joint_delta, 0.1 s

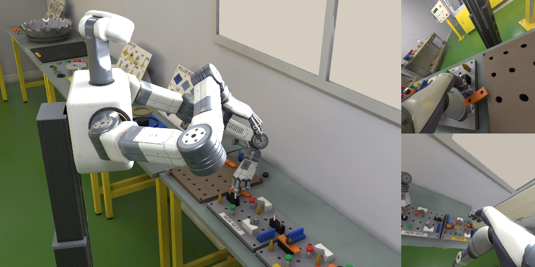R joints 108 50 -81 128 -103 93 -103, 460 -150 454, 0 0 -100, 100 0 0, 96, tips 15 -12 123, 21 106 124, 4 106 125, -13 107 122, -28 104 102. L joints 63 16 -94 27 119 -85 -131, 559 185 16, -1 -1 -100, 71 71 -2, 16, tips 16 -31 124, 24 -62 125, 6 -62 125, -10 -40 61, -21 -40 55. Torso joints 888. Base. Camera 133 -1459 1126, 14 88 -44, 99 -16 -1

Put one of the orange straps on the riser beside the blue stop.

R500499500500500500500500 L505520502541499508524485t503471488i497514495m499514494r500500497l500500499 B500500500
